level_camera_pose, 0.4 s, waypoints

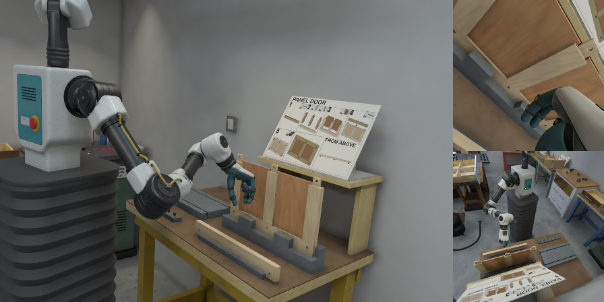R 82 410 1256, 15 97 -21, 78 1 62, 39, tips 15 19 124, 24 74 126, 6 74 125, -10 40 66, -21 39 60. Base. Camera 607, 1 19 98, 100 -8 0
R521603564515597479578501562039t500500500i500500500m500500500r500500500l500500500 B500500500

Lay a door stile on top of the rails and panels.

R516616563516596479578500563039t500499500l501500499
